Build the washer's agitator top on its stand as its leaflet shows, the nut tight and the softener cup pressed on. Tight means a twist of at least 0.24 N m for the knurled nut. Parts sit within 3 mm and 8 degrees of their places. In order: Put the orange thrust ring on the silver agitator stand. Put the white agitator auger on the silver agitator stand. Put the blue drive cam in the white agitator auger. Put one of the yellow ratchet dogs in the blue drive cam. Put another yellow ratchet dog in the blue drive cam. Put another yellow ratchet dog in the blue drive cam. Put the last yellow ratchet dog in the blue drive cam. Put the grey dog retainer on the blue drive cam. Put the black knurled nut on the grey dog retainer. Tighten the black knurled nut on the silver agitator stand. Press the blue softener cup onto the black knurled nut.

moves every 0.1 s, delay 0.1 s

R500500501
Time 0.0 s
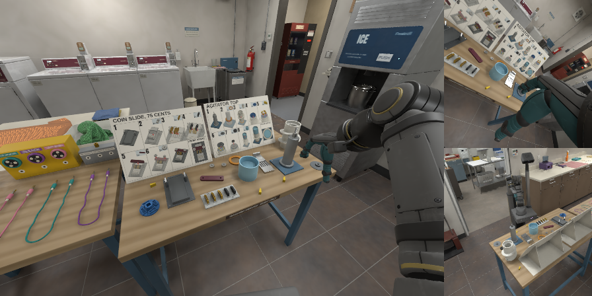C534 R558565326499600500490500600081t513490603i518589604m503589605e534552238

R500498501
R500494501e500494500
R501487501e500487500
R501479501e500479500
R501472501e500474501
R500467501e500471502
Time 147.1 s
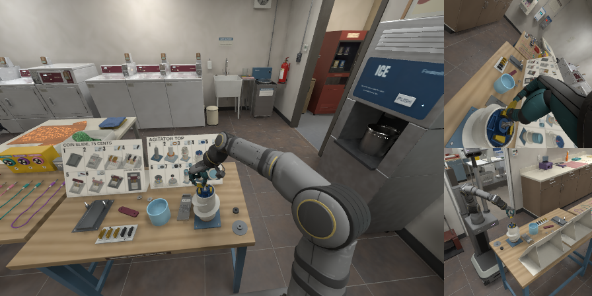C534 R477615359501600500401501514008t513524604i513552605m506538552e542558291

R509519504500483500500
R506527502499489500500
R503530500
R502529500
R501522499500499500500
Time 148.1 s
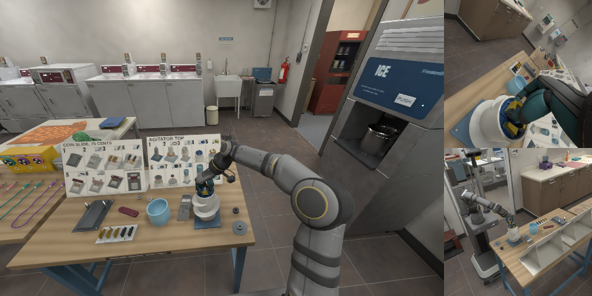C534 R481628360501600500400501491008t513524604i513552605m506538552e547564301

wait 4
R501500500
R502501500501501500500
R502502499501502500500
R502502499
R501502499501502500500
R501504499501502500500
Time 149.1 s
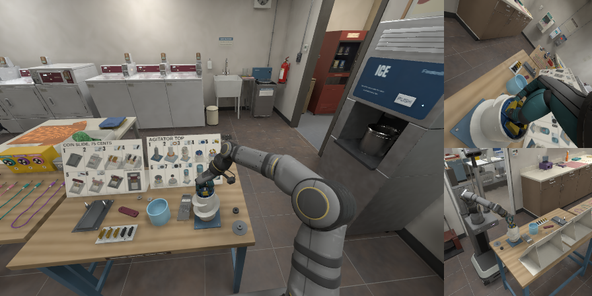C534 R481629360501600501400501493008t513524604i513552605m506538552e547564300

R501505499
R501506500
R501506500t500510498
R500506500
R500505500
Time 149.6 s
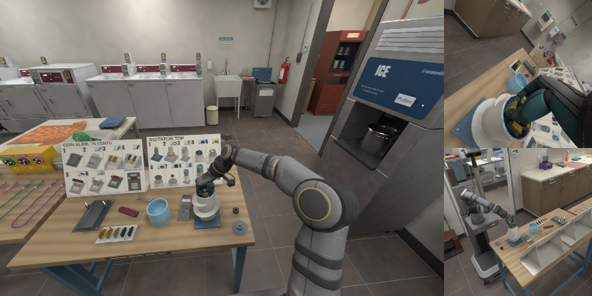C534 R482631360501600502400501494008t513524604i513552605m506538552e547564299

R501499500
R501499501
hold
hold
hold
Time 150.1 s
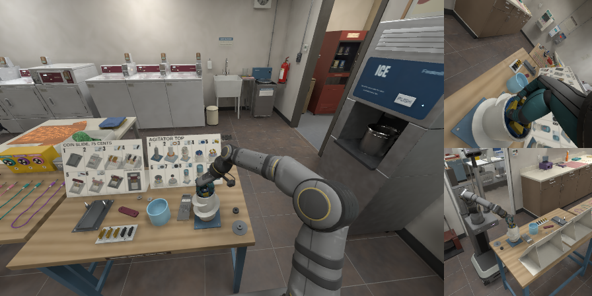C534 R482631360501600502400501494010t512523604i513553605m506538552e547564299

hold
hold
hold
hold
R500500500500501501500
hold
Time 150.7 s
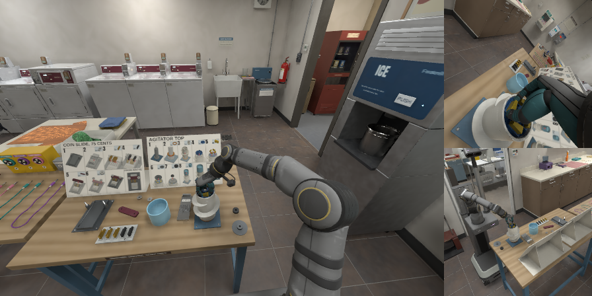C534 R482631360501600502400501494011t512522605i513554605m506538552e547564299

R500501500
R500501500500501500500
hold
R500500500500501500500
hold
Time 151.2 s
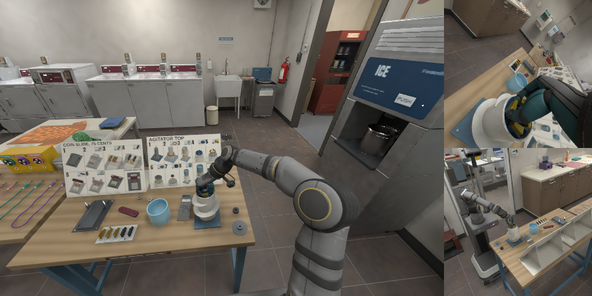C534 R482631360501600502400501496011t512522605i513554605m506538552e547563299

R500501500500501500500
hold
R501500500500502500500
hold
hold
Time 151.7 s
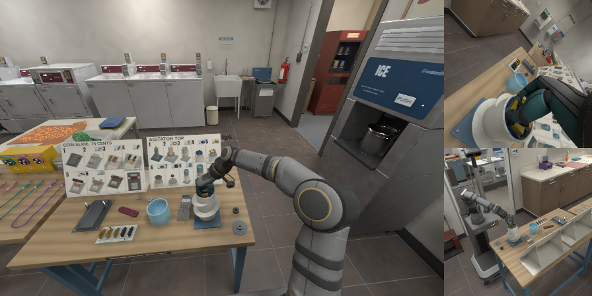C534 R481631360501600502400501497011t512522605i513554605m506538552e547563299

R500500500
R500501500500501501500
R500502500
R501503500
hold
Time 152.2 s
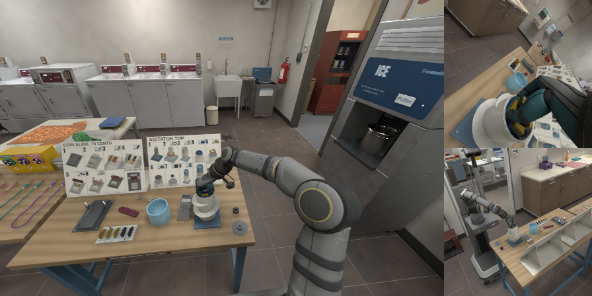C534 R481632360500600502400500499011t512522605i513554605m506538552e547563299

R501502500t503512497
hold
hold
R500500500
hold
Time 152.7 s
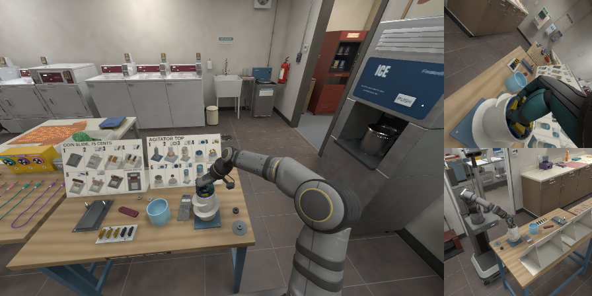C534 R481632360500600502400500499011t512522605i513554605m506538552e547563299

hold
hold
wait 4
Rt502508498i501493498
Rt500502500i500498500
Rt500499500i500501500
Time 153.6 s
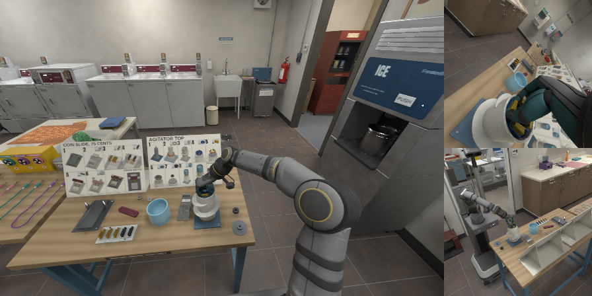C534 R481632360500600502400500499011t512522605i513554605m506538552e547563298

Rt500499500i500501500
Rt500498500i500502500
Rt500498500i500502500
Rt501494500i500506500m500499502
Rm500499505
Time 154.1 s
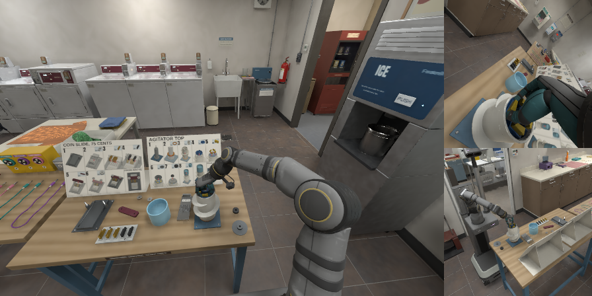C534 R481632360500600502400500499015t511520605i512557606m506538552e547563299

Rm500498506
R501499500t502496500i500503500m500499506
Ri500504500m499500505
Rt502496500
R501498500t503496500
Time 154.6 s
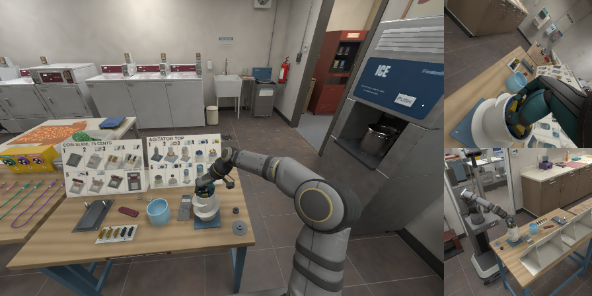C534 R481632360500600502400500499018t512517604i512561605m505536561e547563298

R501493499i501503500
R501486499t503496500m500500501
R501476498
R501468499t500502500i500498500
R505462498500499500500t499508499i500493499m500500499
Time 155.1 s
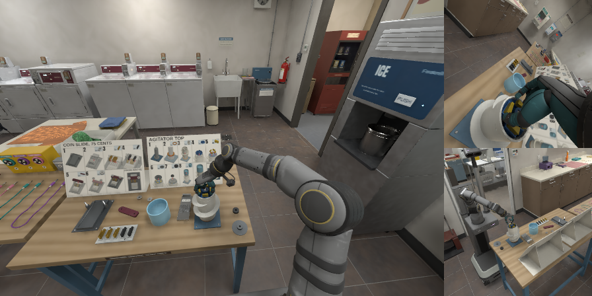C534 R481627359500600502400500499023t515514604i513564605m505536562e547562297

R513462497500498500500t498503500i499498500m500501500
R530481495499497499500t499502500i500498500
R544504492499496500500t499498501i499502501m500500501
R552527490498495500500i500501500
R552541489499495500500
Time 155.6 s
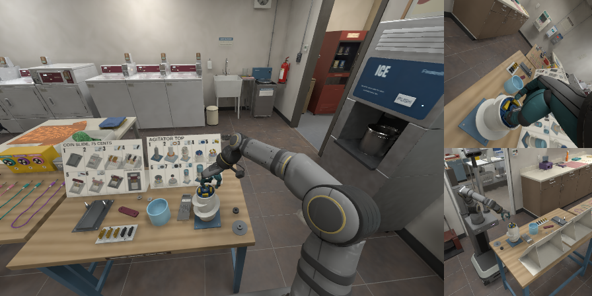C534 R490619358500600502400500496019t513518604i513561605m505537562e548559292

R549550490499495499500
R545555490499496499500
R543557491499496499500
R540558490499497500500
R536559491499497500500
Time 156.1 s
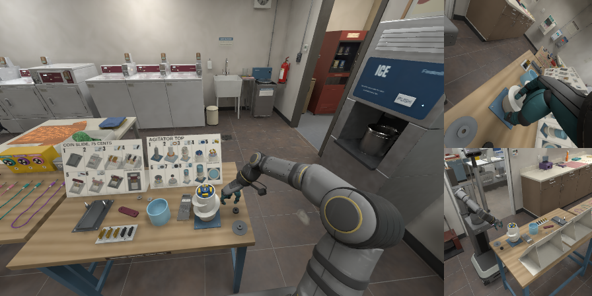C534 R509639354500600500401500490019t513517605i513562605m505536563e556561290

R531558493499497500500
R523553496
R517547498499498499500
R511537499
R507528500500499499500
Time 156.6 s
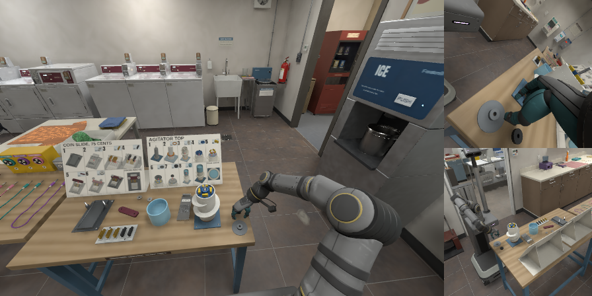C534 R519660351500600499401500486019t513517605i513562605m505536563e564569296

R504517500
hold
hold
hold
hold
hold
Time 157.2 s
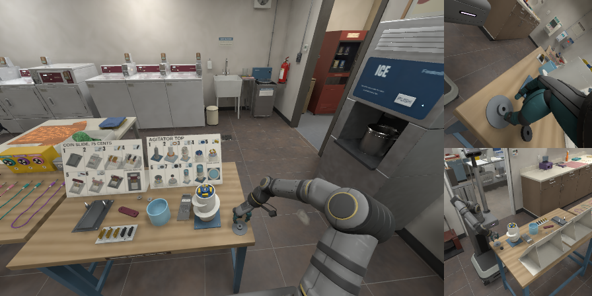C534 R520666351501600499401501486019t513517605i513562605m505536563e566572299

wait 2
R499507501t500496500i500505501
R498514501
R498520502499499500500i500504500
R498522502
R499520502
R500517501
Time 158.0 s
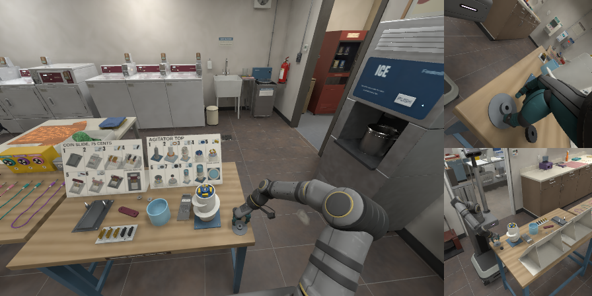C534 R520671352501600499401501485025t512513605i513566605m505536563e567575302

R500511500
hold
R500502500
hold
hold
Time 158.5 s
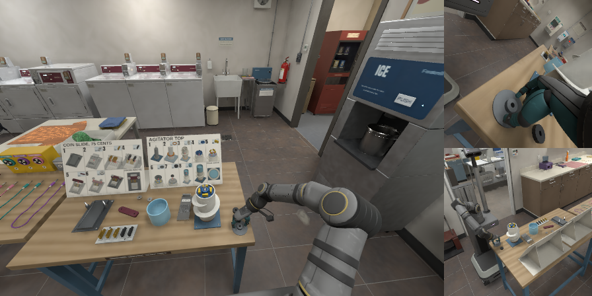C534 R519675352501600498401501485026t512513605i513566605m505536563e567578304

Rt501506500i500495500
hold
Rt500506500i500495500
Rt500505500i500495500
Rt500505500i500495500
Rt500505500i500495500
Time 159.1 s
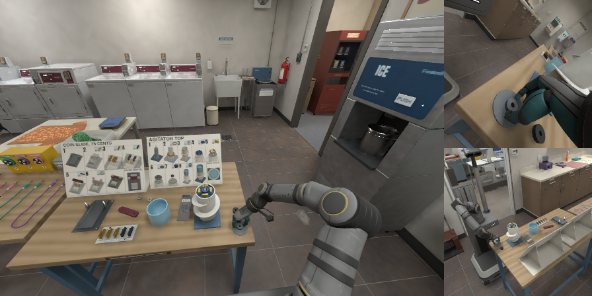C534 R519675352501600499401501485016t513520605i513561605m505536563e567578304

Rt500505500i500495500
Rt500502499i500498499
Rt500506498i500494498m500500499
Rt501510497i501490497m500500497
Rt501512497i502488497
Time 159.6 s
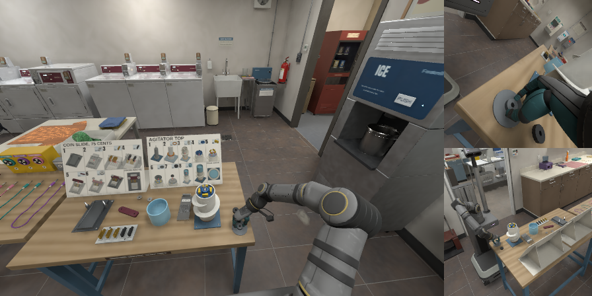C534 R519675352501600499401501485011t513523605i513557605m505536562e567578304

Rm500500497
Rt501507498i501493498m500500497
Rt500505499i500495499
Rm500500498
hold
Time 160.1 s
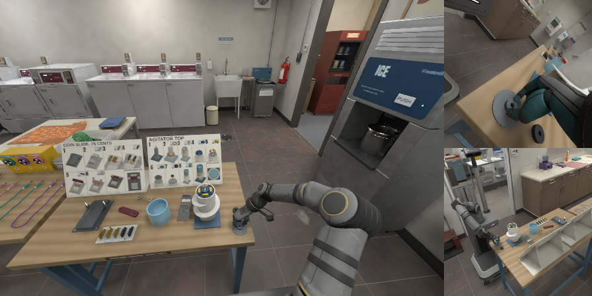C534 R519675352501600499401501485009t513525604i513555605m505536557e567577304

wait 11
Rt501503499i500498499
Rt501500500i500499500
R500502501t500499500i500501500
Rt500498500i500502500
Rt500498500i500502500
Rt500497500i500503500
Rt500496500i500504500
Ri500503500
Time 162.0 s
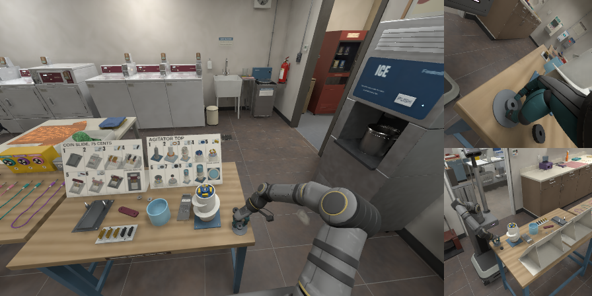C534 R519675352501600498401501485014t513521604i513559605m505536557e567578304

Rt500497500i500501500m500500502
Rt500498500m500500504
Rt500498500i500500501m500500504
R500501500m500500503
R500502499m500500502
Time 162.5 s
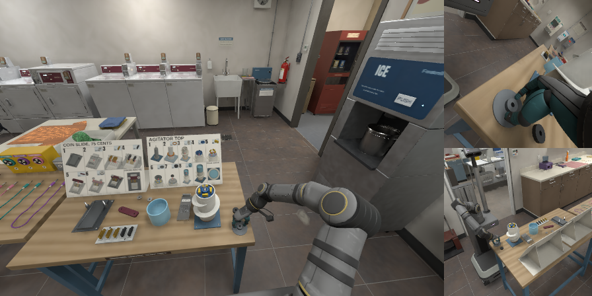C534 R519675352501600499401501485019t512517604i513562605m505536560e567578304

R500503499
hold
hold
Rt500503500i499496499
Rt500505500i499493499
hold
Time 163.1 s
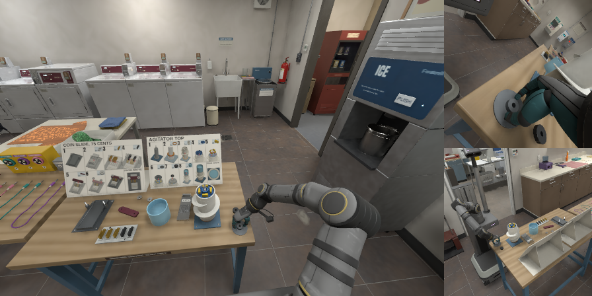C534 R519676352501600499401500485018t512518604i513560605m505536562e568578304

R501500501t500504500i500495500
Rt500499500i500495500
hold
R500500500t501504499i501497499
Rt501510498i501494498m500500499
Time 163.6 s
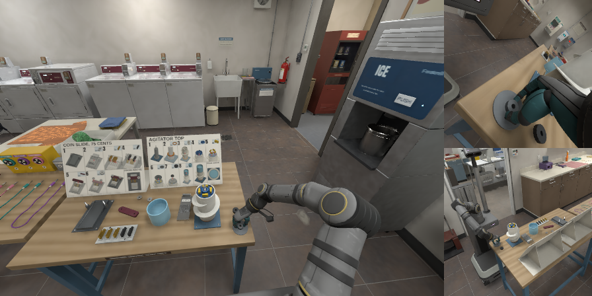C534 R519676352501600498401500485014t512518604i513555605m505536562e568578304

Rt502515497i502490497m500500497
Rt501513497
Ri502489497m500500497
R500498500m500500497
R500491500
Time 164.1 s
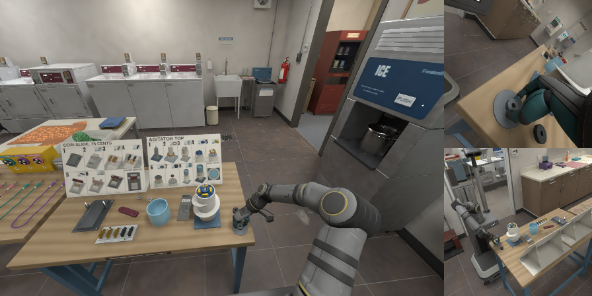C534 R519676352501600499401501485011t513522604i513555605m505536558e568578304

R500482500
R499470500500501500500m500500497
R498460501
R496447502500503501500
R493438504500504500500
